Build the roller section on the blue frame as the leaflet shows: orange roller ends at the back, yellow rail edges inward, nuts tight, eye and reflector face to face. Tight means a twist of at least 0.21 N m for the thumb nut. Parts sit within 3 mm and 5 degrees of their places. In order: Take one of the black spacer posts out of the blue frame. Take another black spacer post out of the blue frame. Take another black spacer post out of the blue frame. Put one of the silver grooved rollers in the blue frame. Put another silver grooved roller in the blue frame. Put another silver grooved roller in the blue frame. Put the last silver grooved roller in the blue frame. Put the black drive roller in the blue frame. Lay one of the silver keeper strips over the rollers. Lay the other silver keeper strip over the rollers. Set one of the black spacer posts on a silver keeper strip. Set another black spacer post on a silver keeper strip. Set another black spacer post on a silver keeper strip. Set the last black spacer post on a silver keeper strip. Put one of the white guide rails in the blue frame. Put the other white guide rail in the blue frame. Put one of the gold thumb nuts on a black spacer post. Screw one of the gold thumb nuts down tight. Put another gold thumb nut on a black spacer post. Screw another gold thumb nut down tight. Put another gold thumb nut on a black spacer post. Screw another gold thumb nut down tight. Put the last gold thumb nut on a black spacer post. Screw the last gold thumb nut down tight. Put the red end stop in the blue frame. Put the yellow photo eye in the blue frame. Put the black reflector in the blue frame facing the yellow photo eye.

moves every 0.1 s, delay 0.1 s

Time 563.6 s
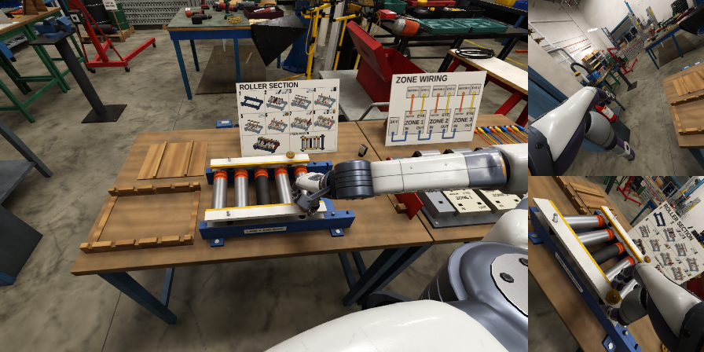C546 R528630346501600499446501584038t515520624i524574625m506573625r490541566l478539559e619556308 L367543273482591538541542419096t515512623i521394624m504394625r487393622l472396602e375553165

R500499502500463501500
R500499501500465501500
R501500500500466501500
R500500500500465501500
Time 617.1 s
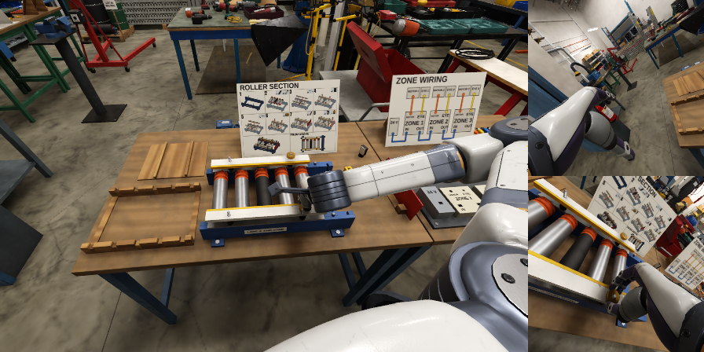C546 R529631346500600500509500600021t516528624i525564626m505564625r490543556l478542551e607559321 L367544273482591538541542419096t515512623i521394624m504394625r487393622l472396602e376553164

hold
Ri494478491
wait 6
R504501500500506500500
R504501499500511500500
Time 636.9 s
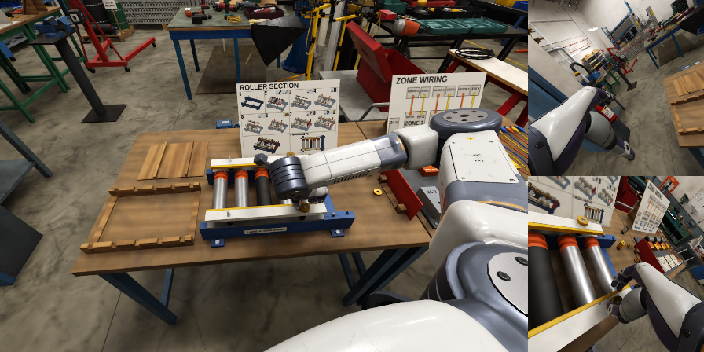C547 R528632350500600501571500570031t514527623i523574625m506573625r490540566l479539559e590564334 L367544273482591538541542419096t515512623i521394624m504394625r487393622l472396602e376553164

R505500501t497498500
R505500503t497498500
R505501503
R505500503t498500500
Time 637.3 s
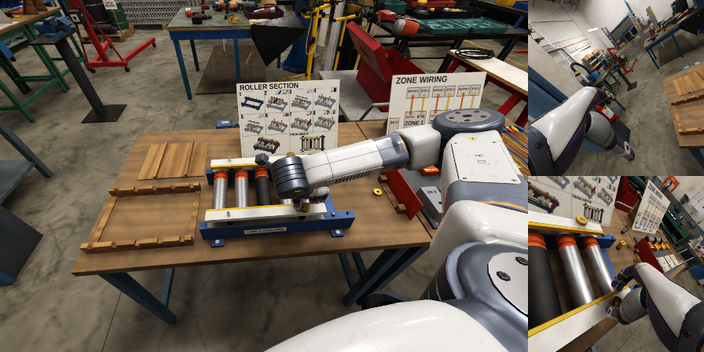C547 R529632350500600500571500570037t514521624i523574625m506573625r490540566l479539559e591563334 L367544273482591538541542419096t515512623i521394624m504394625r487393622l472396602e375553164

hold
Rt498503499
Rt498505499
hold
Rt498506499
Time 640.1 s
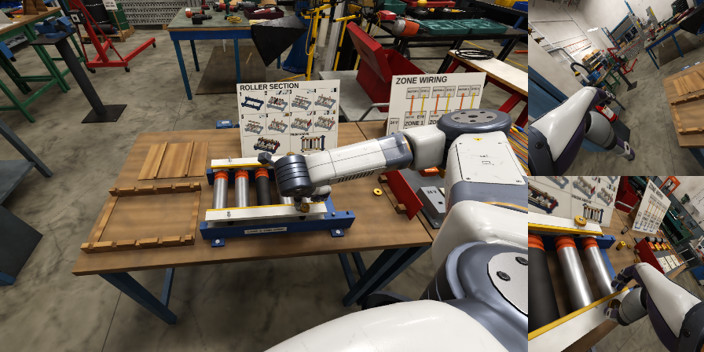C546 R530632352499600500571500571041t515518625i523574625m506573625r490540566l479539559e593563333 L367544273482591538541542419096t515512623i521394624m504394625r487393622l472396602e376553165

R507501505
R507501505t497519496
Rt496520496
hold
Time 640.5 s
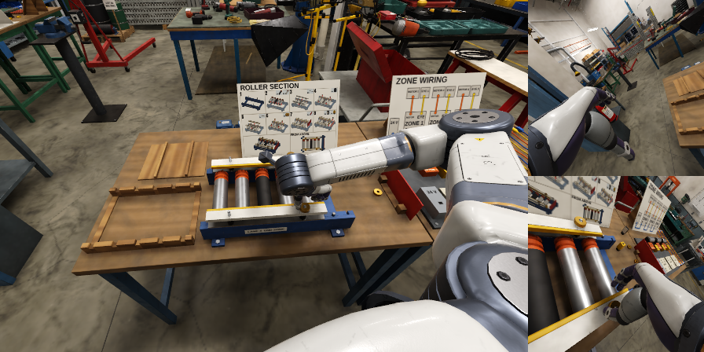C546 R530632353499600500571500571041t517518625i523574625m506573625r490540566l479539559e593563333 L367544273482591538541542419096t515512623i521394624m504394625r487393622l472396602e376553165

Rt495520495
Rt492516496
hold
Rt491515496
Rt490515496
Rt489514496
hold
Rt488514495
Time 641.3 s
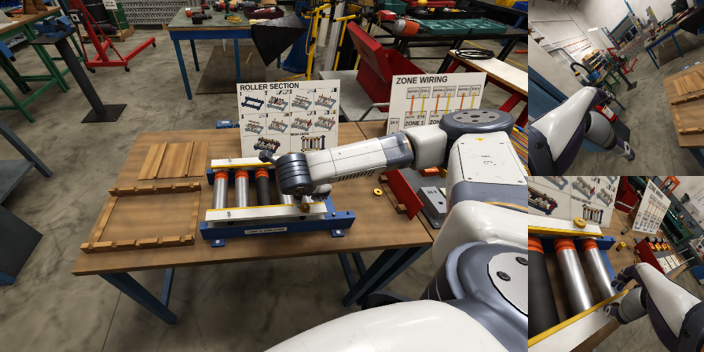C547 R531632353499600500571500570036t518522624i523574625m506573625r490540566l479539559e593563332 L367544273482591538541542419096t515512623i521394624m504394625r487393622l472396602e376553164

R504501500t488513495e499496501
R500501502t487513495
R496501503
R494500502t489512496
R495500499t493508498
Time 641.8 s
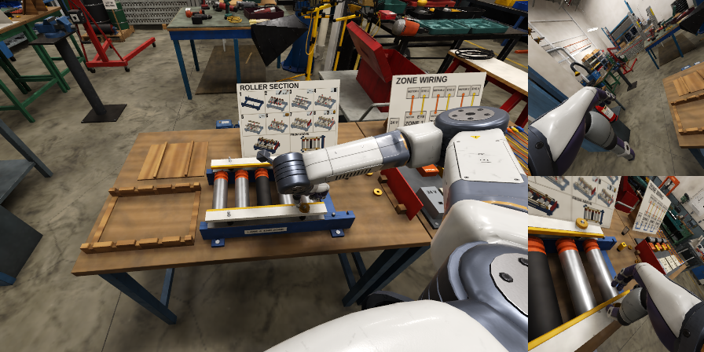C547 R529632354499600500571500570034t513524623i523574625m506573625r490540566l479539559e591562334 L367544273482591538541542419096t515512623i521394624m504394625r487393622l472396602e376553164

R495499495t496505499
R496499491t498502500
R498499489t499498501
R501500489t499495501
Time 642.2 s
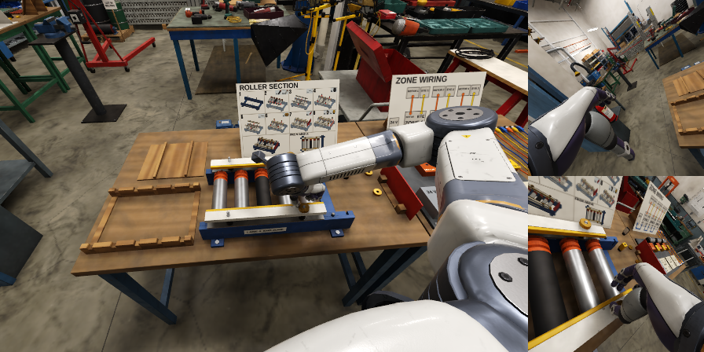C547 R526632352500600501571500570027t510531622i523574625m506573625r490540566l479539559e588563335 L367544273482591538541542419096t515512623i521394624m504394625r487393622l472396602e375553164

R504500490t499492502
R506500492t500492501
R506500496t503494501
R504500500t504496501
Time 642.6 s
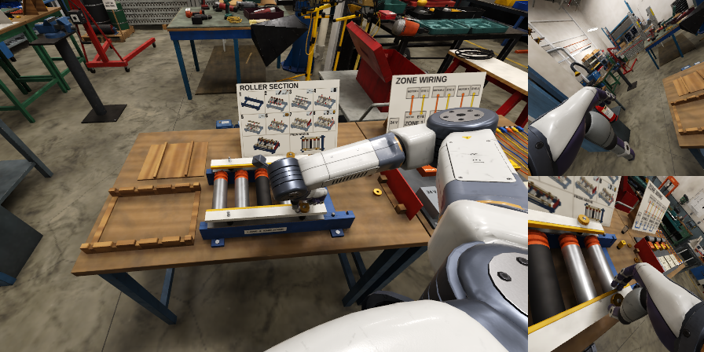C546 R527632349500600500571500570033t511525623i523574625m506574625r490540566l479539559e589564335 L367544273482591538541542419096t515512623i521394624m504394625r487393622l472396602e375553164

R503500502
R502500502
hold
hold
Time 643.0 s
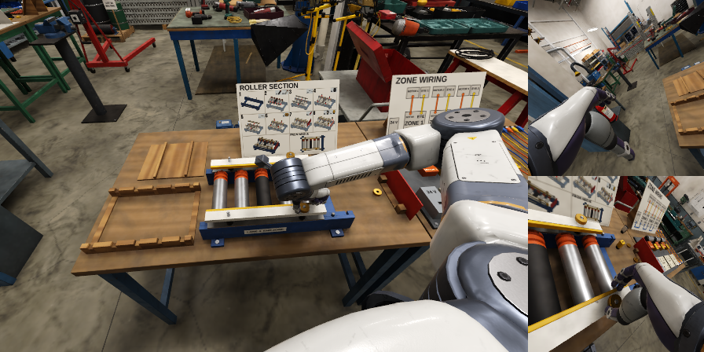C546 R529632349500600500571500570039t514520625i523574625m506573625r490540566l479539559e590563334 L367544273482591538541542419096t515512623i521394624m504394625r487393622l472396602e375553164

hold
hold
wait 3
R501501501
R503501503
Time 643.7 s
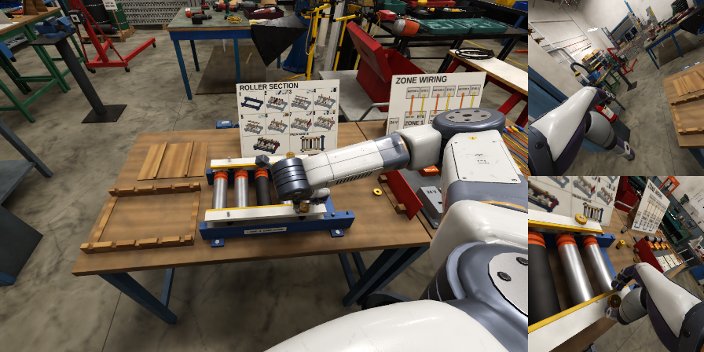C546 R529632349500600500571500571039t515520625i523574625m506573625r490540566l479539559e590563334 L367544273482591538541542419096t515512623i521394624m504394625r487393622l472396602e375553164

R504501504
R505502504
R505501504
R505501503
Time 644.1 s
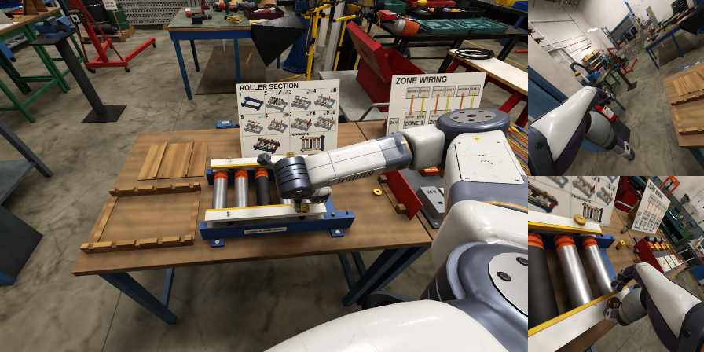C546 R530632351499600500571500571043t515516625i523574625m506573625r490540566l479539559e592563333 L367544273482591538541542419096t515512623i521394624m504394625r487393622l472396602e375553164

R504501503t499506499
R504501503
Rt499509499
Rt497510499
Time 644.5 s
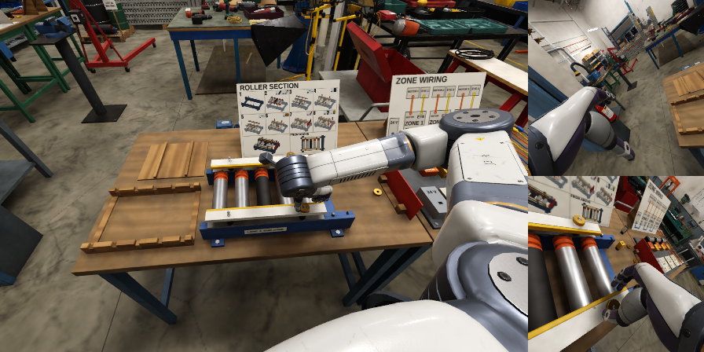C546 R531632351499600500571500571045t518513625i523574625m506573625r490540566l479539559e593563333 L367544273482591538541542419096t515512623i521394624m504394625r487393622l472396602e376553164

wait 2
Rt495510499
hold
Rt495510499
Rt494511499
Rt493511498
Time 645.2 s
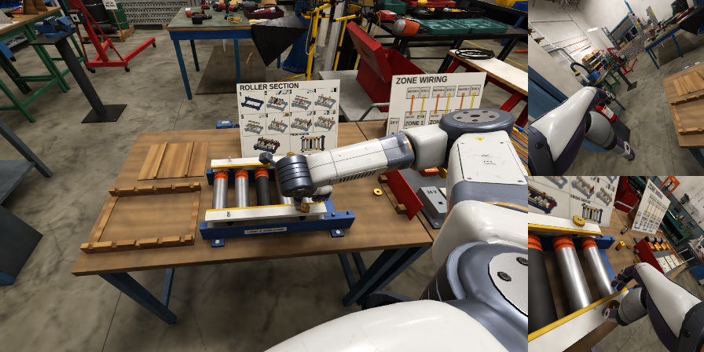C546 R531632352499600500571500570043t518516625i523574625m506573625r490540566l479539559e593563332 L367544273482591538541542419096t515512623i521394624m504394625r487393622l472396602e376553164

R502501500
R500501500t492510498
R498501499t492510498
R496501497
R496500495
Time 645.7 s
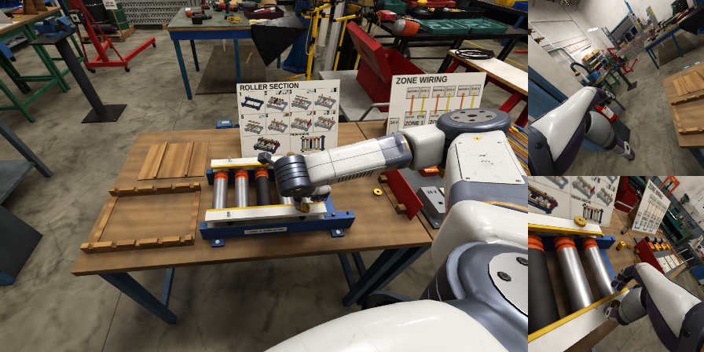C546 R530632352499600500571500570039t517519624i523574625m506573625r490540566l479539559e592563333 L367544273482591538541542419096t515512623i521394624m504394625r487393622l472396602e376553164

R497500493t495505499
R500501492t498501500
R502501492t498498500
R504501494
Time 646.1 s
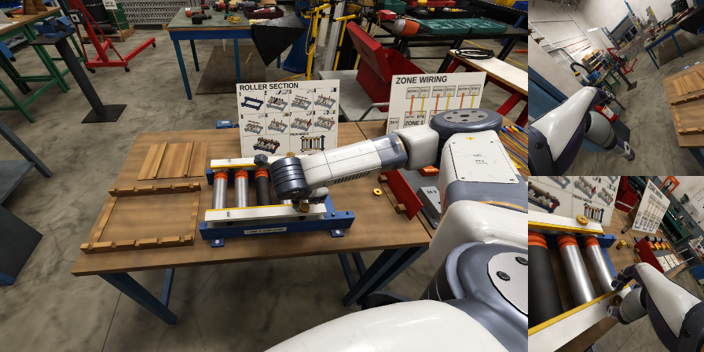C547 R528632349499600500571500570034t513524624i523574625m506574625r490540566l479539559e590564334 L367544273482591538541542419096t515512623i521394624m504394625r487393622l472396602e375553164

R505500497t501498500
R505500500t502498501
R504500502
R503500503t501500500
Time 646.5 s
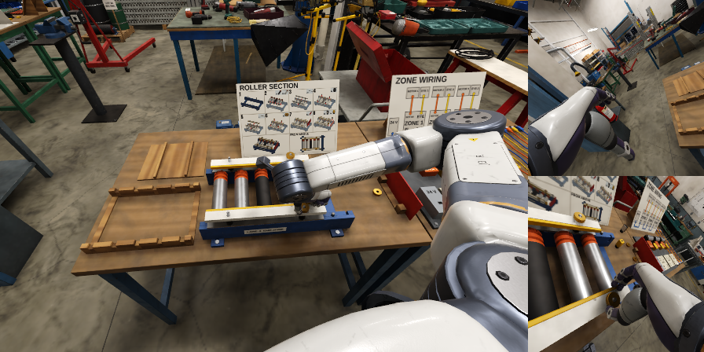C546 R529632348500600500571500570038t514520624i523574625m506574625r490540566l479539559e591564333 L367544273482591538541542419096t515512623i521394624m504394625r487393622l472396602e375553164

R502501504
R503501504
R504501504
R504501503t500504500
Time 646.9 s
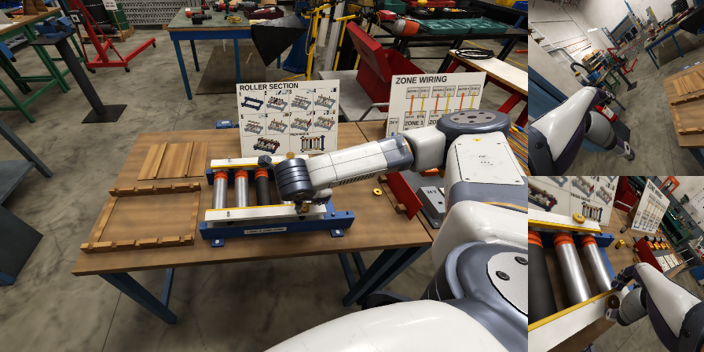C546 R530632349500600500571500571041t515517624i523574625m506573625r490540566l479539559e592564333 L367544273482591538541542419096t515512623i521394624m504394625r487393622l472396602e375553164

R504501503
R504501502t500507500
Rt500508499e501496500
R503501501t500509499
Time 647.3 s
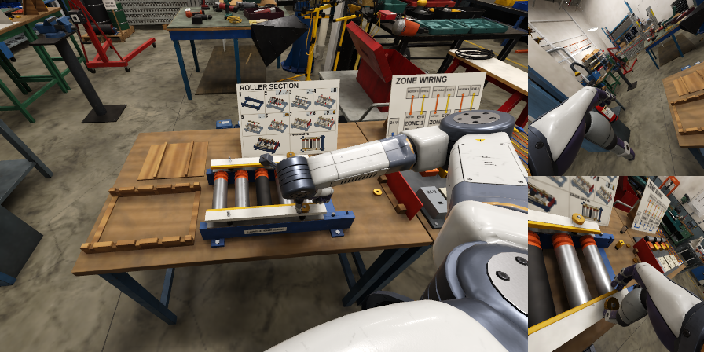C546 R531632350499600500571500571045t515514625i523574625m506573625r490540566l479539559e593563332 L367544273482591538541542419096t515512623i521394624m504394625r487393622l472396602e375553164

hold
Rt499510499
hold
Rt498511499
